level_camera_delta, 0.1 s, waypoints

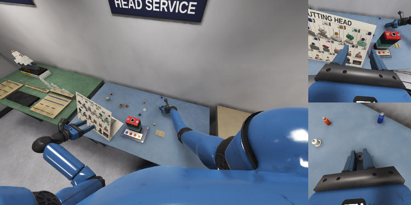R 77 899 600, -38 70 60, 85 0 53, 22. L -441 644 292, 39 57 72, 88 0 -48, 64. Base. Camera 1704, 0 80 60, 100 0 0

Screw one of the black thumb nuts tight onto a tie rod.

R498486499499500499478 L500499500501500499500 B500500500
